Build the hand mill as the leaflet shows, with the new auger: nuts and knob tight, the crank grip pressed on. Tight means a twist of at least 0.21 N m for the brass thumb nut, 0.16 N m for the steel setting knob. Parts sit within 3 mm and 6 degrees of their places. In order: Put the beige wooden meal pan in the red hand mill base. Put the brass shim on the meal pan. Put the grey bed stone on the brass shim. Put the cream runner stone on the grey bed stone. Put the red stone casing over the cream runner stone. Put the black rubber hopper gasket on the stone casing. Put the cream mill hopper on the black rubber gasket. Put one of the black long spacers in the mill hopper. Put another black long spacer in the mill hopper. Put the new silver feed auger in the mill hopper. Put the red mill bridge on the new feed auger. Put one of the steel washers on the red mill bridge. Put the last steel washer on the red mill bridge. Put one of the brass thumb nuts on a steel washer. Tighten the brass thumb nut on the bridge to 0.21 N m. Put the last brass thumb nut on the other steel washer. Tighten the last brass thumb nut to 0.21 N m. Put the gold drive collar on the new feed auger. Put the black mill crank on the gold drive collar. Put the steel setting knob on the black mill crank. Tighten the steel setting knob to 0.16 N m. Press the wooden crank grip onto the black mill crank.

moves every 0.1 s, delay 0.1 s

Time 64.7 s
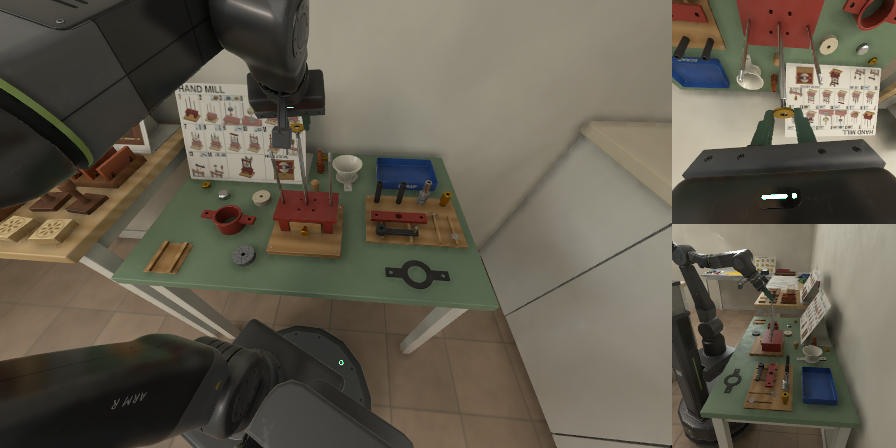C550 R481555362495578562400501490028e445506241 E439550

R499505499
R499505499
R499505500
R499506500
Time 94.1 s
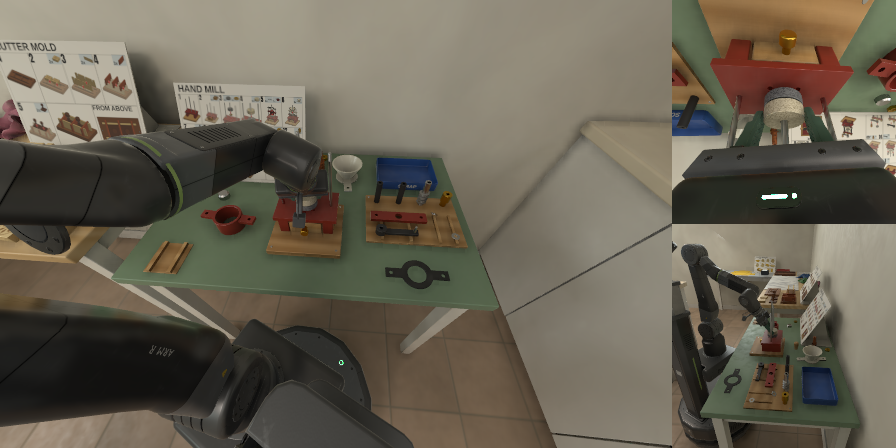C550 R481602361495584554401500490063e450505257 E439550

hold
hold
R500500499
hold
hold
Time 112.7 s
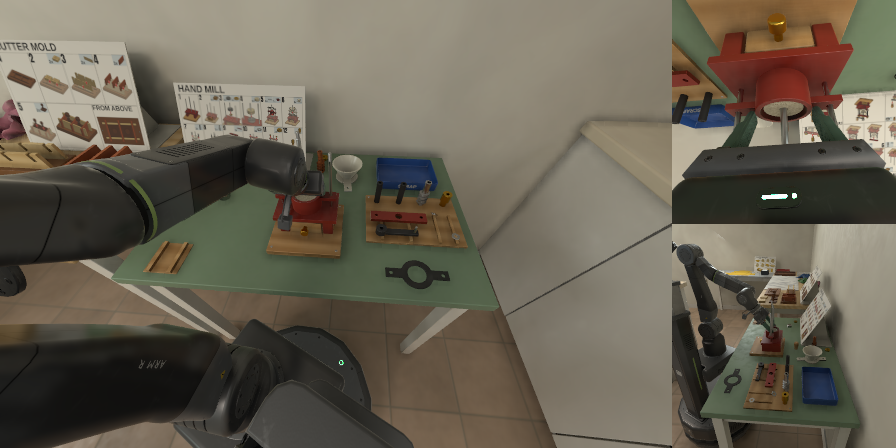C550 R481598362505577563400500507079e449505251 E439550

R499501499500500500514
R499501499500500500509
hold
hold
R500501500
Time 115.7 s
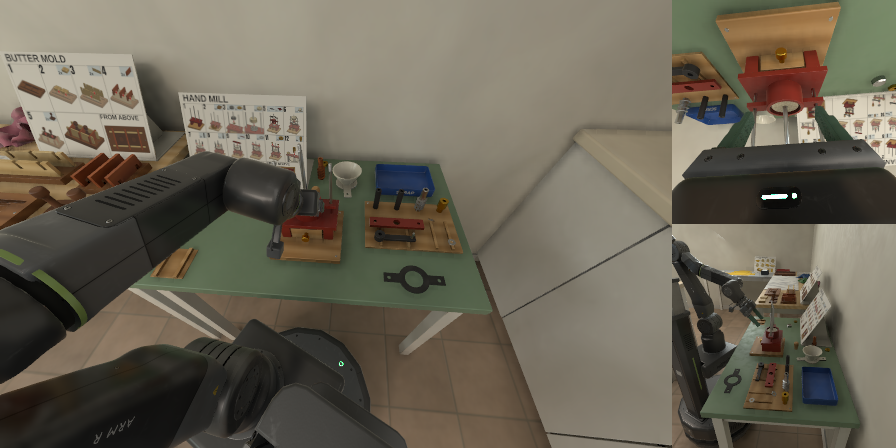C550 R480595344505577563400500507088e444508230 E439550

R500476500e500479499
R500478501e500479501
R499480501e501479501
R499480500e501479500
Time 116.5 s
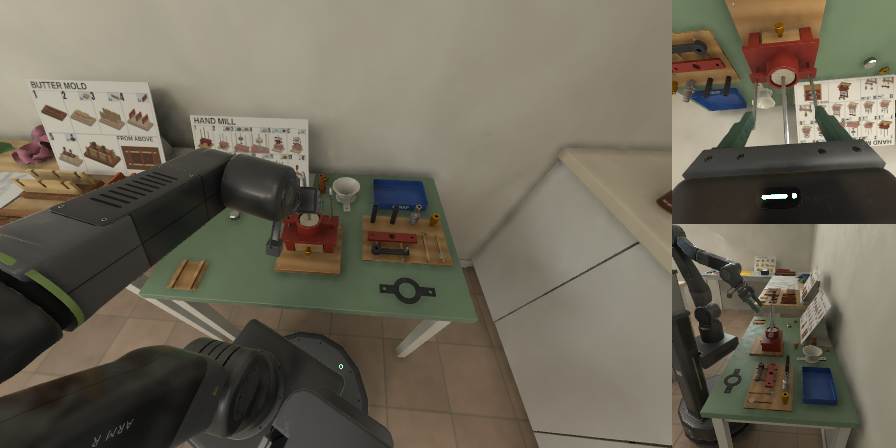C550 R480594344505577563400500507088e444508230 E439550

R500480500e500479500
R500480500e500479500
R499481500e501479501
R499480500e501479500
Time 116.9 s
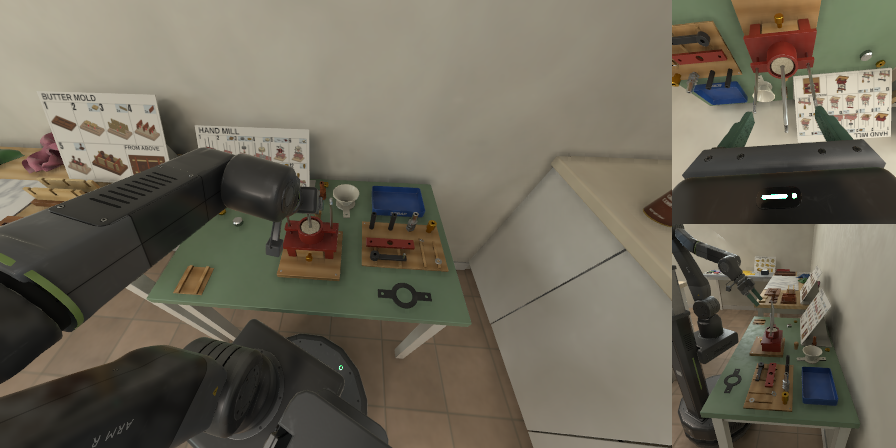C550 R480594344505577563400500507088e444508230 E439550

R499479500e500479500
R500478500e500479500
R500479500e500479501
R499480500e501479501
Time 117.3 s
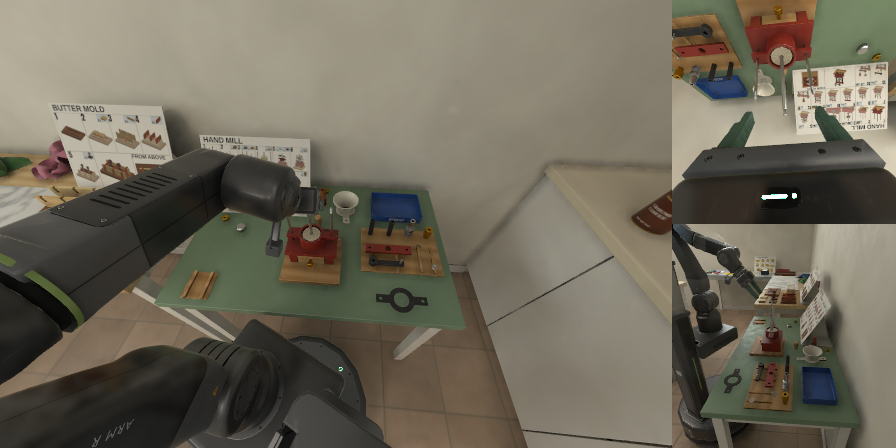C550 R480594344505577563400500507088e444508230 E439550

R499479500e501479500
R499478500e500479500
R500479500e500479500
R500482500e501479502
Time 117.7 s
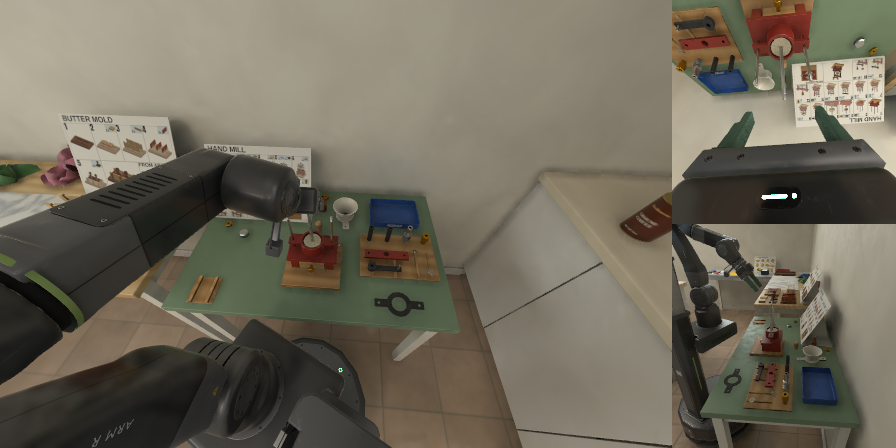C550 R480594344505577563400500507088e444508230 E439550

R499485500e501478504
R499490500e501484503
R499495500
hold
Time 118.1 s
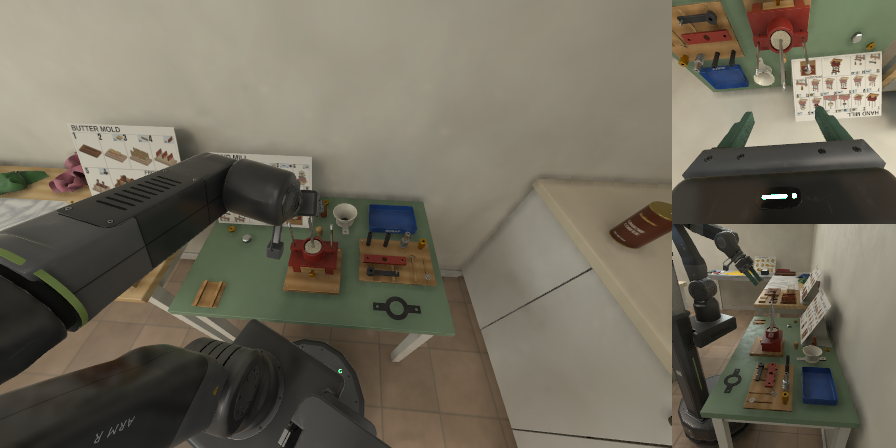C550 R480596344505577563400500507088e444508231 E439550

hold
hold
R501500501
R506502501
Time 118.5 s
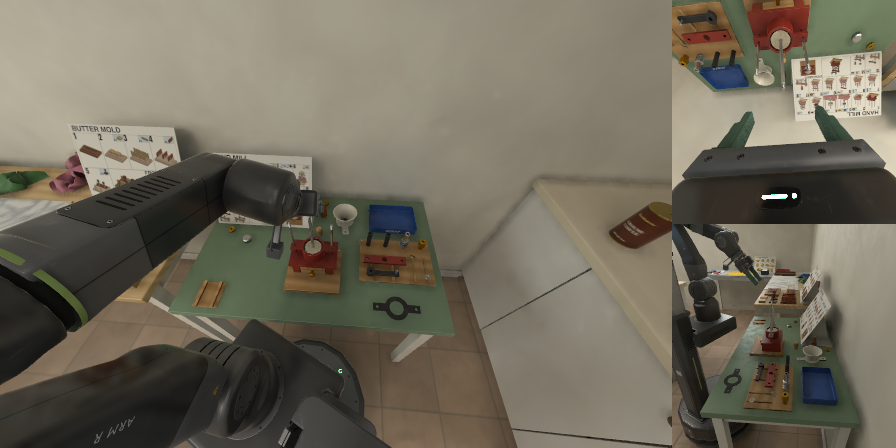C550 R480596344505577563400500507088e444508231 E439550

R513507501500500500460
R524519502500500500460
R535530504500500500460
R542536504499500500460
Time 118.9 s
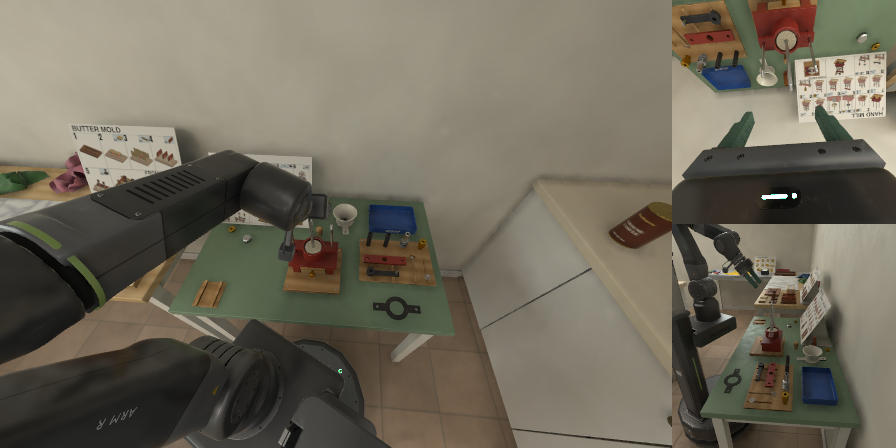C550 R488602345505577563400500507069e444506245 E439550

R544539502499501500481
R545539500500500499500
R546538497500499499500
R546536490500496499500
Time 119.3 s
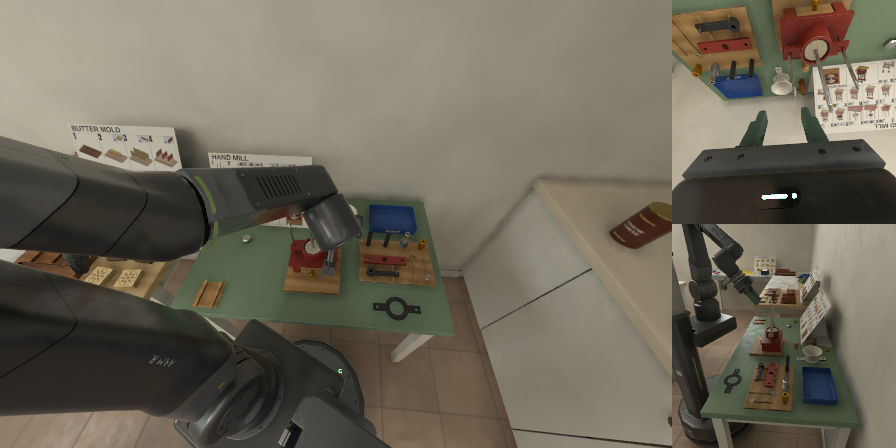C550 R508619346504578563400500507048e459505269 E439550

R545534484499491499500
R543533479499482499500
R540534477499474500500
R539535478499469500500
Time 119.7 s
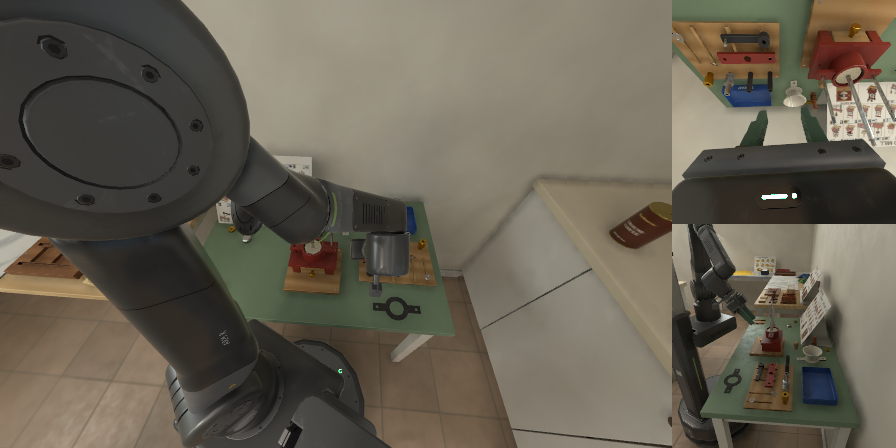C550 R527634338492578562401500487039e486513282 E439550

R539537479499466499500
R538539479499463499500
R536540478499462499500
R536541479499463498500
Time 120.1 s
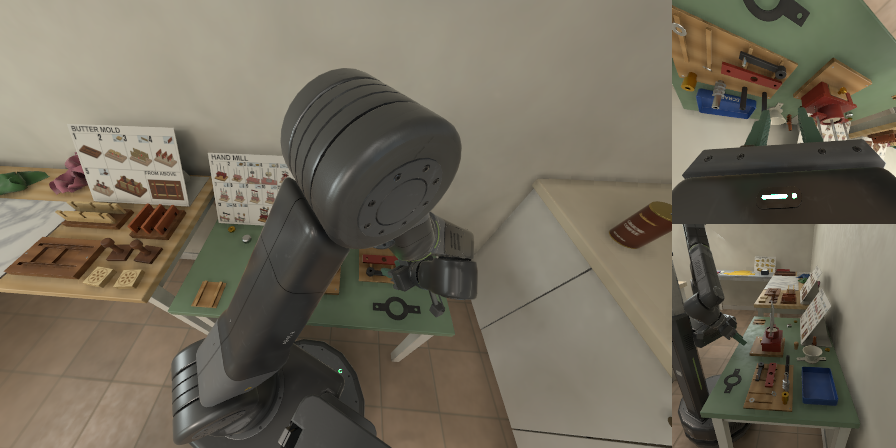C550 R544651329462579548421500438039e515532289 E439550

R537541480499463498500
R537541482499463498500
R535541483499465498500
R527534486499472498500
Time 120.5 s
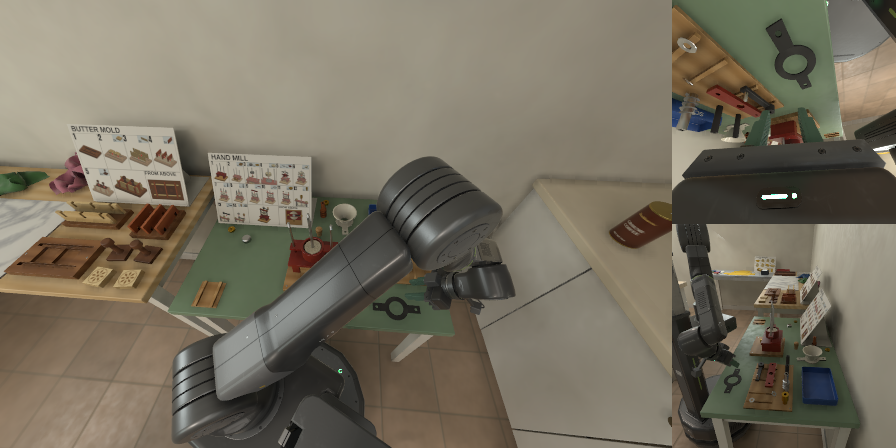C550 R561669320443580520466500406039e533556297 E439550

R519526489499480498500
R510517494500489498500
R502512499500496499500
R499505500
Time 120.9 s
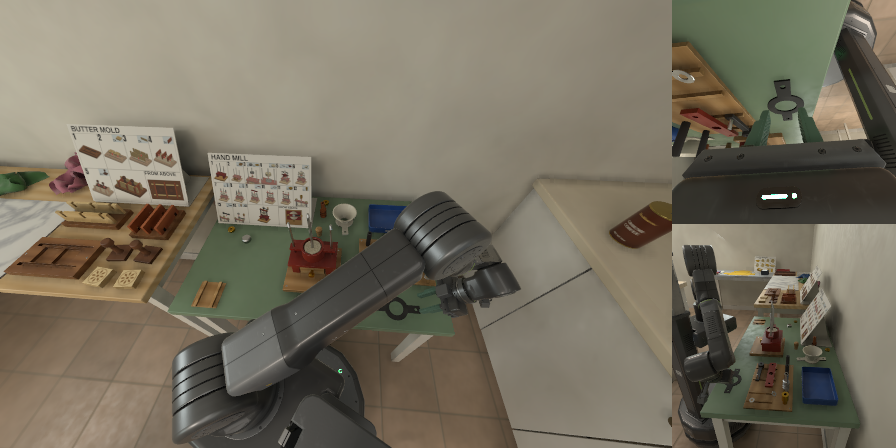C550 R568680316441581505492500400039e538567300 E439550

hold
hold
hold
hold
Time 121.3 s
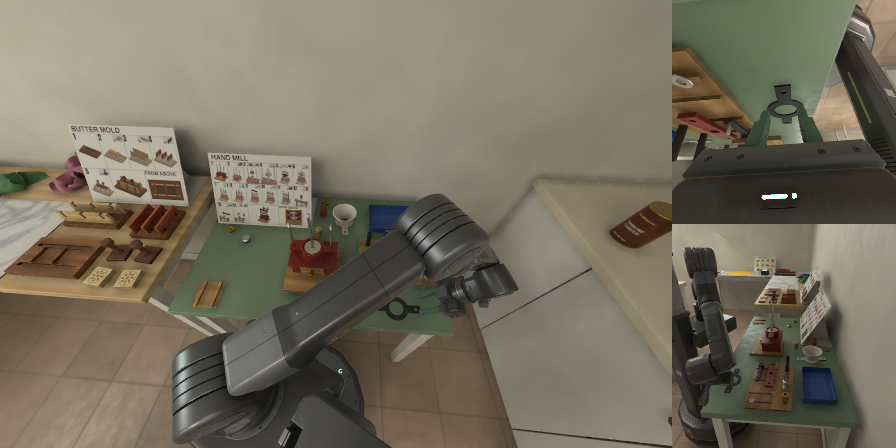C550 R568681316441581505492500400039e538567301 E439550

hold
hold
hold
R498499500
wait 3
R498504499
R497510499
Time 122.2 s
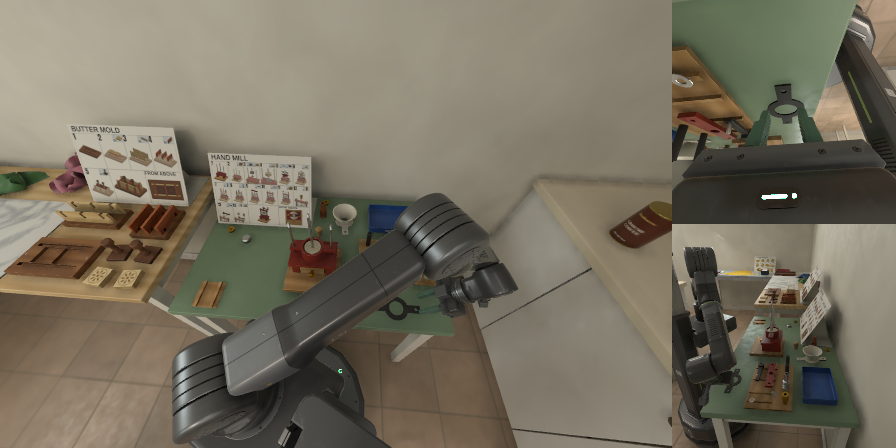C550 R568682316441581505492500400039e538567301 E439550

R497516499
R497519499
R497516499
R498510500
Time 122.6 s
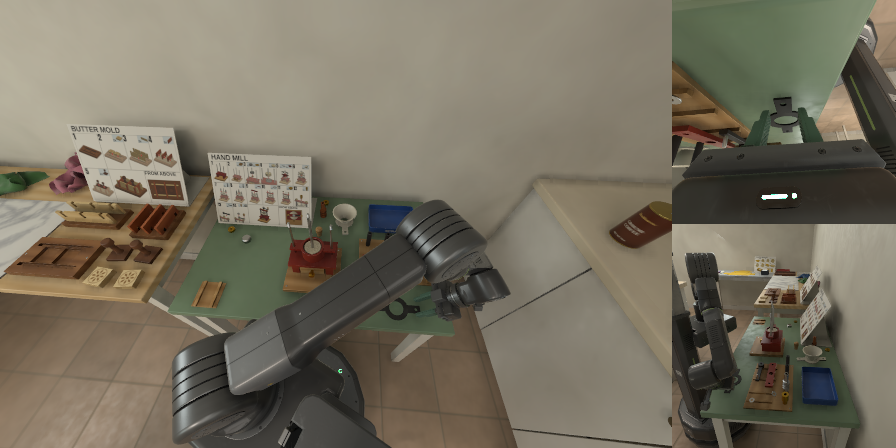C550 R567689316441581505492500400039e540572302 E439550

hold
R499501500
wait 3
R499500499
R499502499
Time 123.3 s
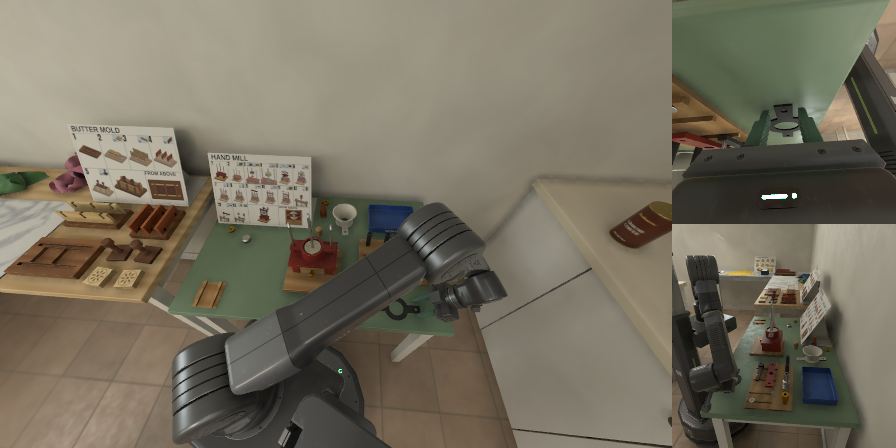C550 R567691316441581505492500400039e540573302 E439550

R499503500
R499499500
hold
hold
hold
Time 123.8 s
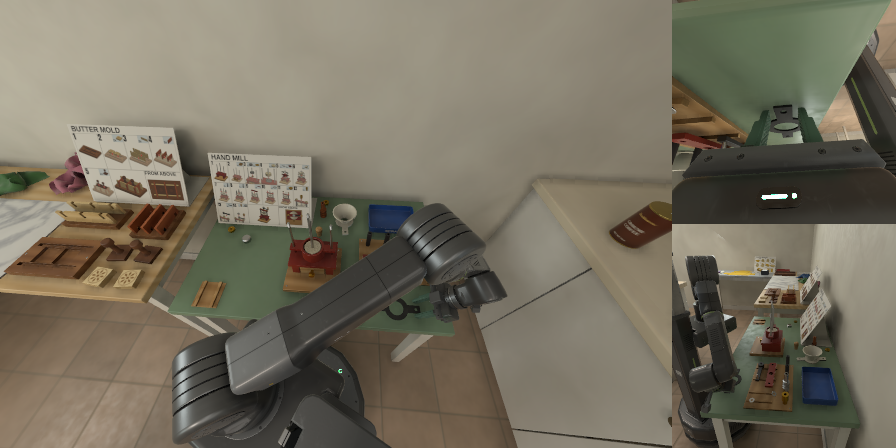C550 R567691316441581505492500400039e541573302 E439550

hold
hold
R499499500500500500461
hold
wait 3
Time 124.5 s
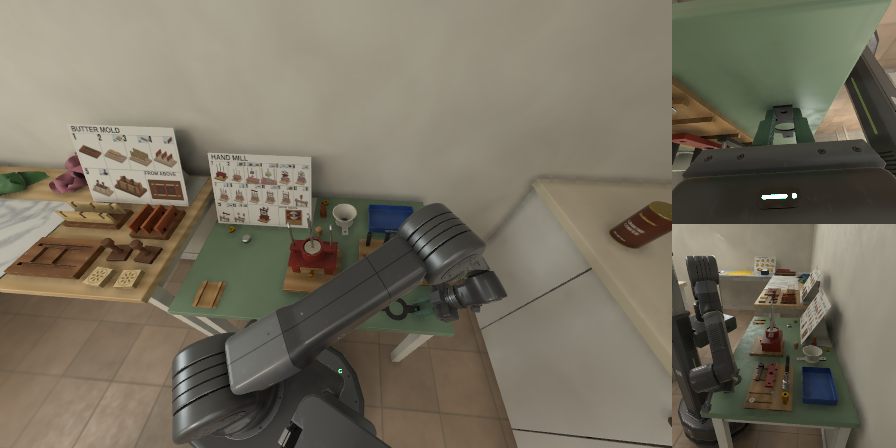C550 R567691316441581505492500400025e541573302 E439550

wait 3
R498492500
R496484502
R489472507
R480462511
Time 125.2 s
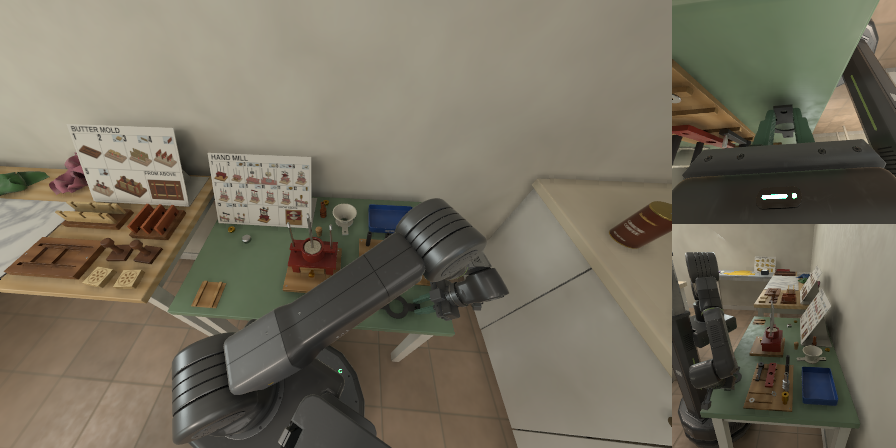C550 R565684318441581505492500400025e538567302 E439550

R471454515
R465450517
R463449518500499501500
R462449518
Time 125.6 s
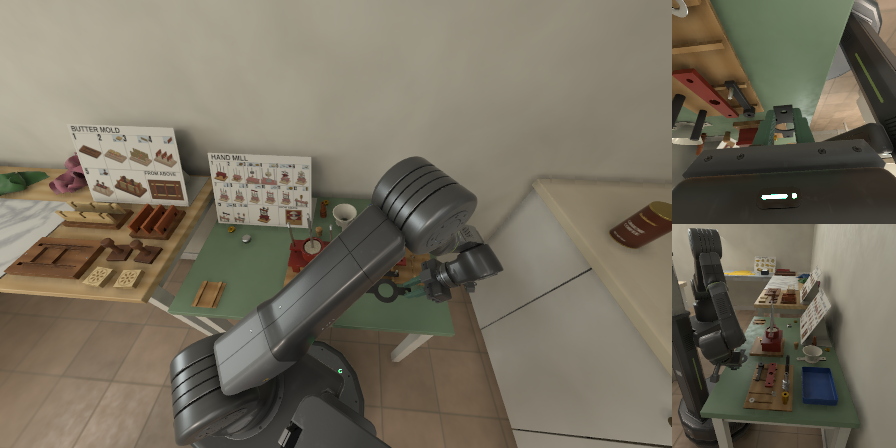C550 R552664325442581504492500400025e524548303 E439550

R462449519
R461450520
R461451521
R461452522
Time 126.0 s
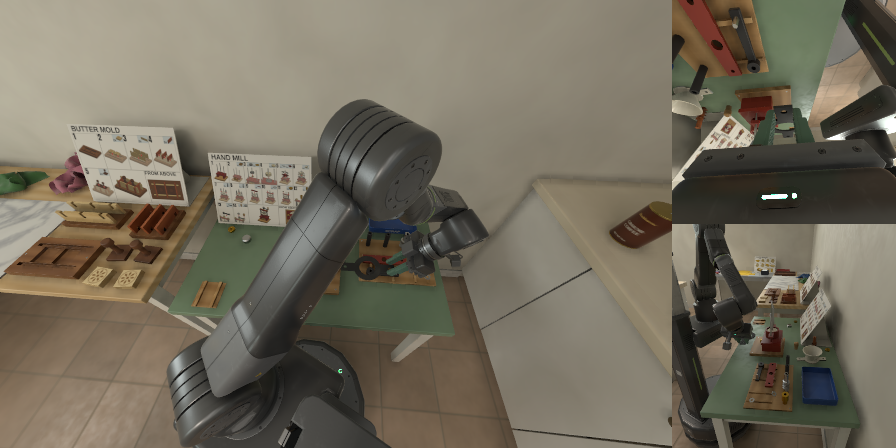C550 R535642334441581504492500400025e506531302 E439550

R461453523
R459454524
R457456526
R454461528
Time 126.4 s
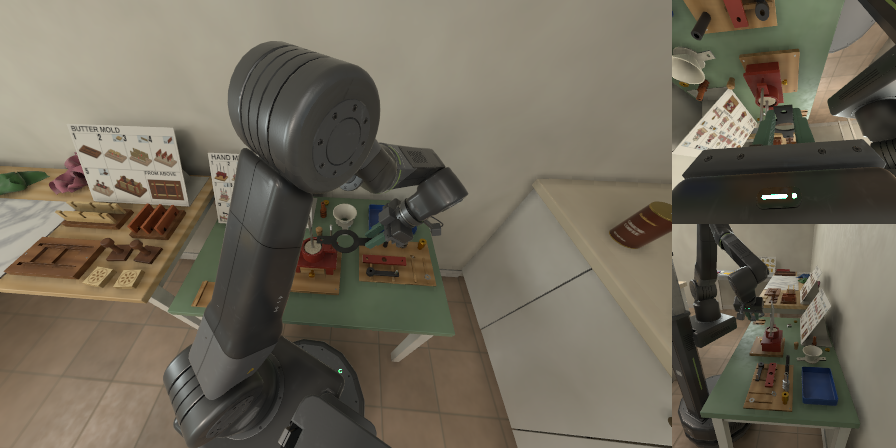C550 R518622344441581504492500400025e489520299 E439550

R454469529
R456478529
R465489524
R475499518
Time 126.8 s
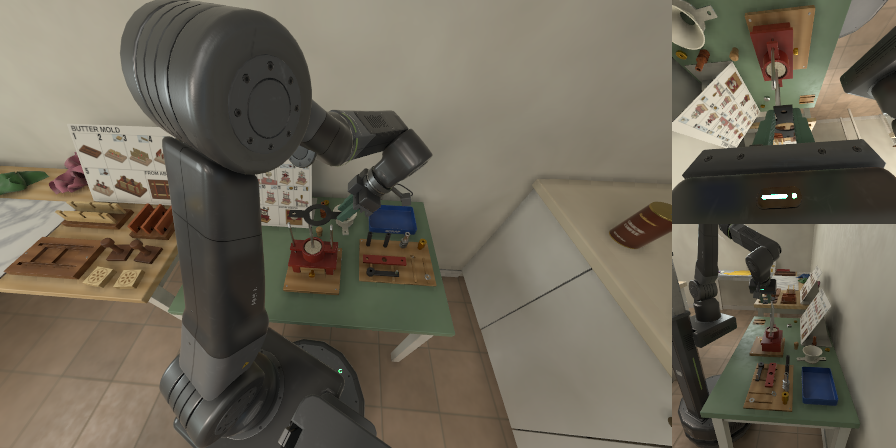C550 R500613356441581504493499400025e478516298 E439550

R486509510
R494517504
R499523500
R500526499
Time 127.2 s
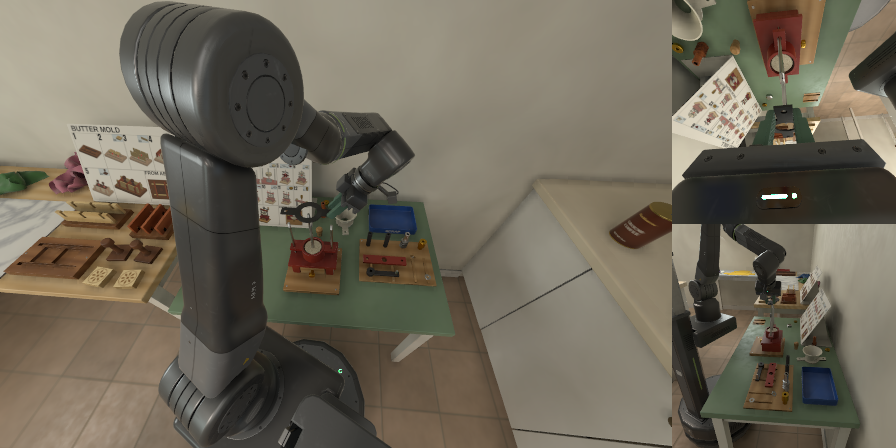C550 R496619359441580504493499400025e478517302 E439550

R500523500
R500516500
R499508500
hold
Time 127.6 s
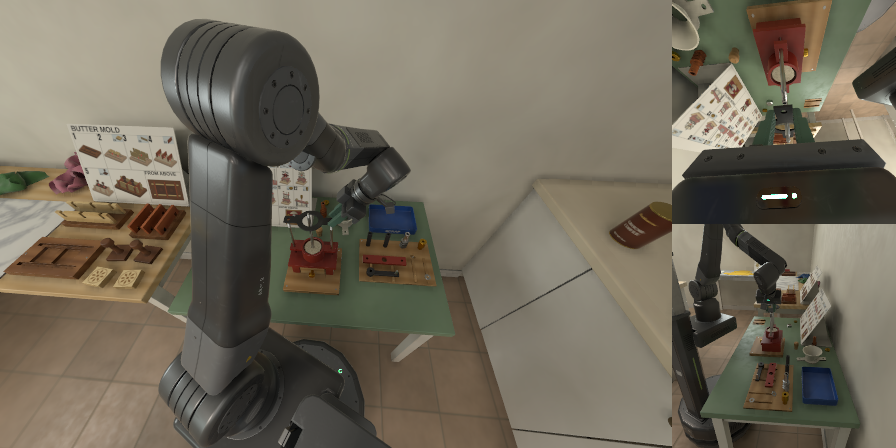C550 R497627359441581504492500400025e480520305 E439550

R499500499
hold
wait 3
R498501498500501500500
R498502498
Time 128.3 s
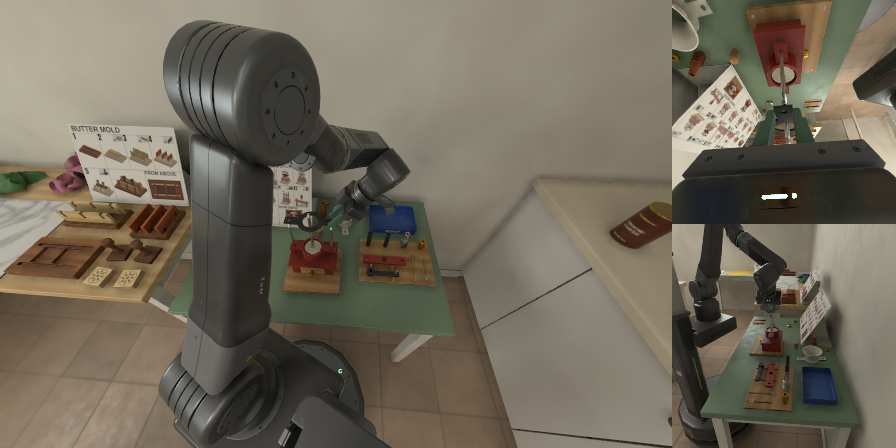C550 R497627359441581504492500400025e480520305 E439550

R498503499501501500500
R499504500
R499504499
R499503499
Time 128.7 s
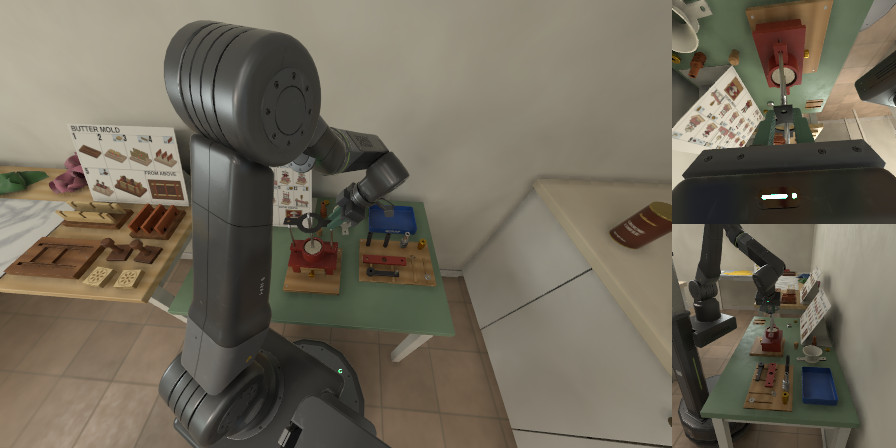C550 R496629359441580506491500400025e481520306 E439550

R499503499
R499503500
hold
R499499500
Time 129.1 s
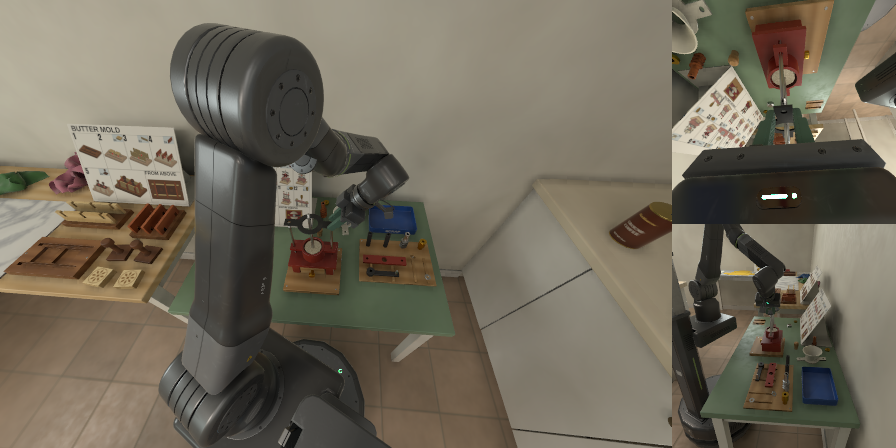C550 R496630359441580506491500400025e482521306 E439550

hold
hold
hold
hold
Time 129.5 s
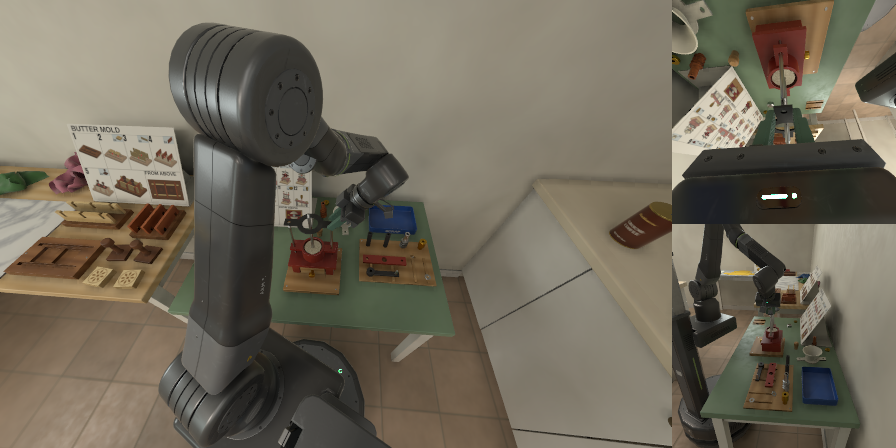C550 R496630359441581506491500400025e481520306 E439550

hold
R498500499
R496501499
R497501499
R500501498
R502500498
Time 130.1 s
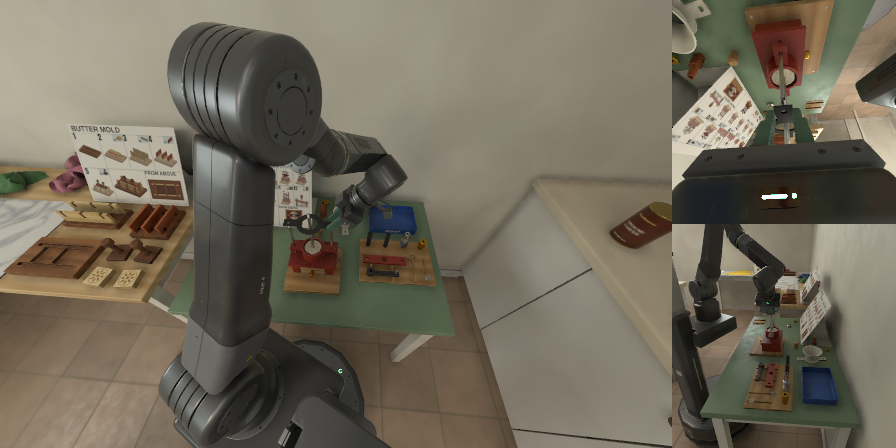C550 R496630359441581506491500400025e481520306 E439550

R502499499
R502499499
R503499500
R502499502
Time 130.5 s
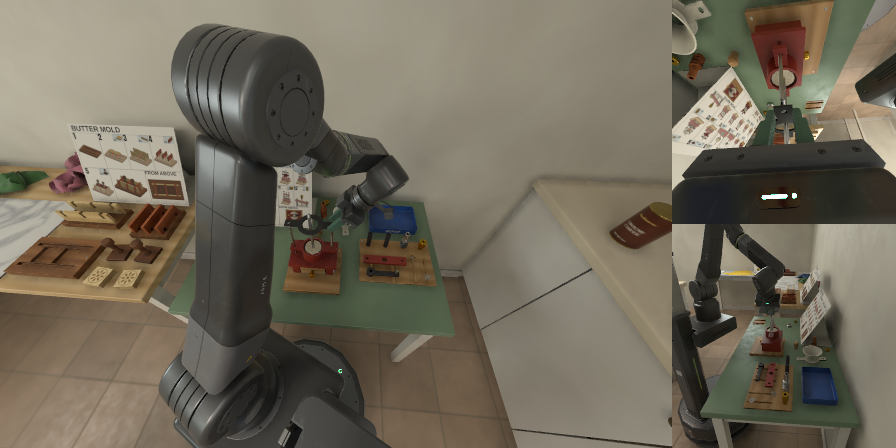C550 R497630359441580505491500400025e482521306 E439550

R501499503
R500500502
R498500501
R497500500
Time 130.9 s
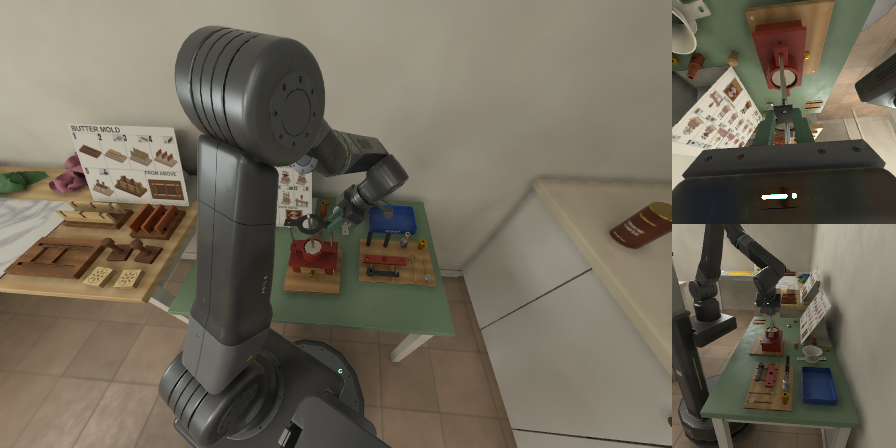C550 R496630359441580505491500400025e481521307 E439550

R497500499
R499499499
R501498499
R501499499
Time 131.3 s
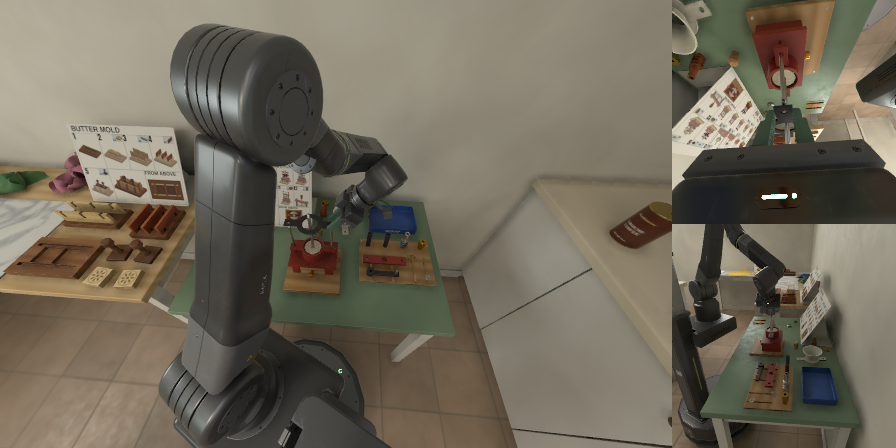C550 R496630359441581506491500400025e481520306 E439550

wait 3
R499499499
R499500499
R499502499
hold
R499501500
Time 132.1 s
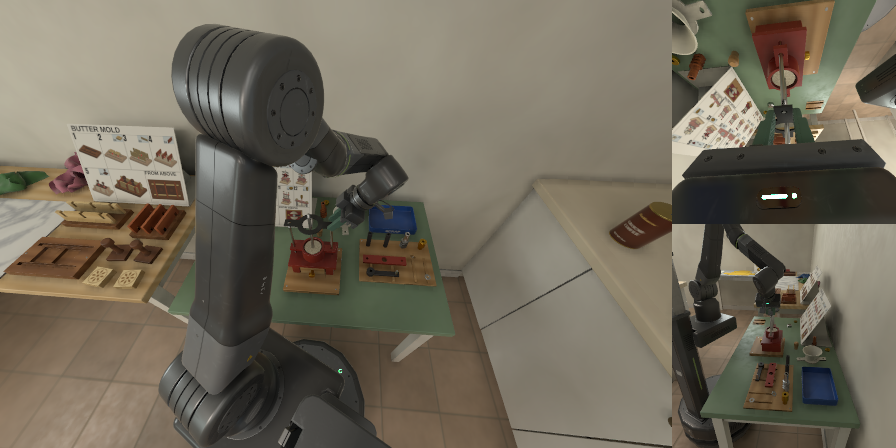C550 R496631359441580506491500400025e481521306 E439550

hold
hold
hold
R499501499
R498503499
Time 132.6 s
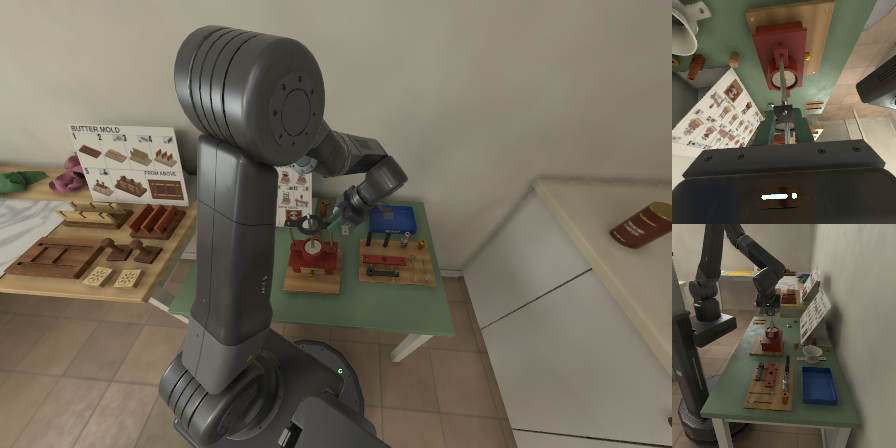C550 R496631359441580506491500400025e482521307 E439550

R499504499
R499504499
R499504499
R499504500
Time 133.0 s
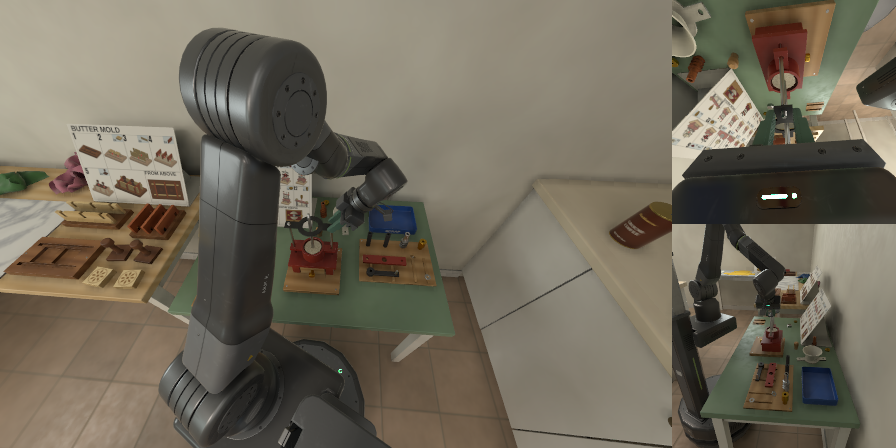C550 R496633359441580505491500400025e482522308 E439550

R499504500
R499504499
R499504499
R499504500
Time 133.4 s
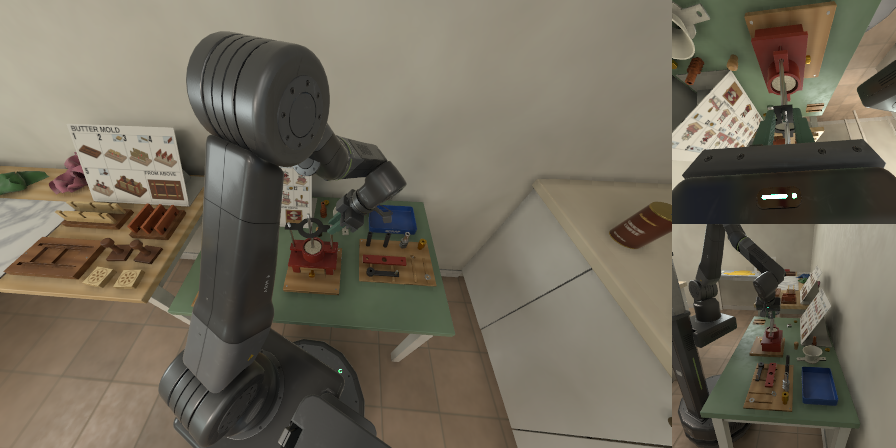C550 R496635359441580505491500400025e483522309 E439550

R499503500
hold
hold
hold
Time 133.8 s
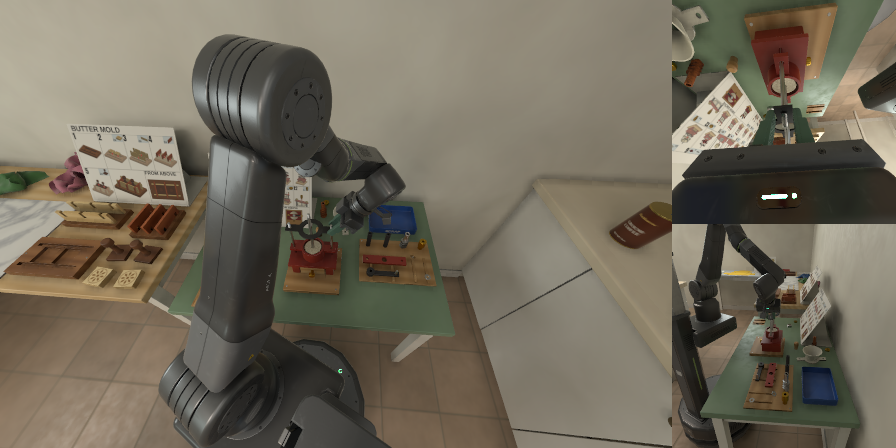C550 R496636359441581506491500400025e483523309 E439550

R498506500
R497513500
R498520500
R499524499
R498526499
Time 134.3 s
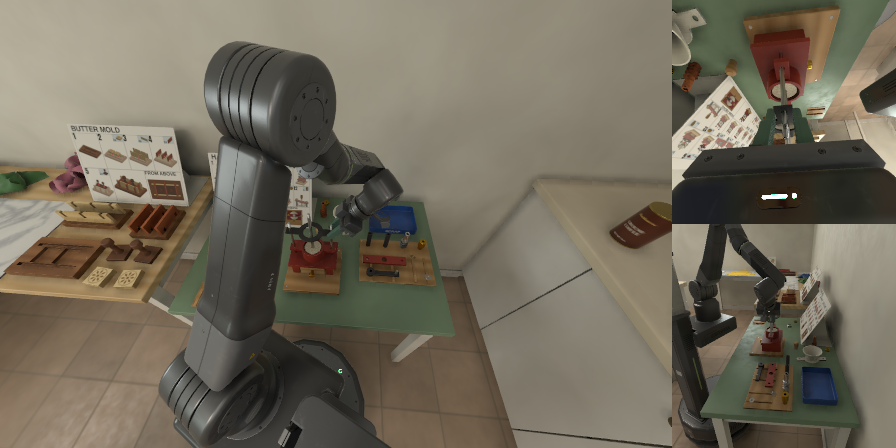C550 R496643359441580505491500400025e486526313 E439550

R498526499
R498526499
R498524499
R498518500
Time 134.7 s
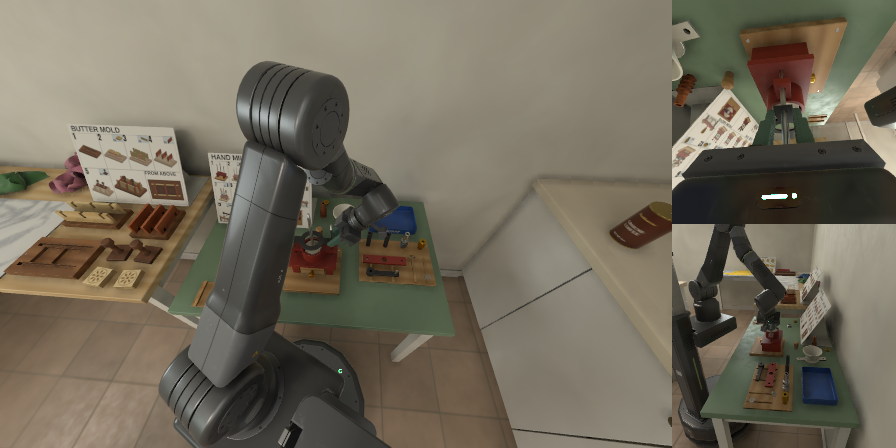C550 R495655359441580505491500400025e490532319 E439550

R498513500
R498507500
hold
hold
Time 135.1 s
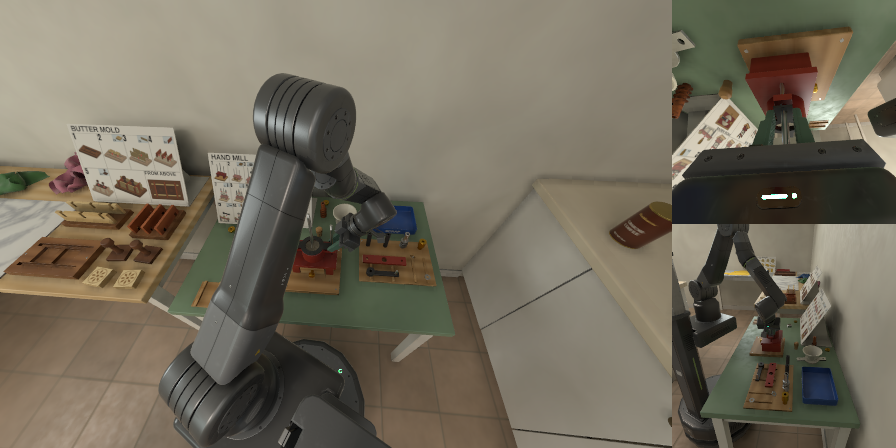C550 R495659359441581505491500400025e491534321 E439550

hold
R498499500500500500515
R498499500500500500509
hold
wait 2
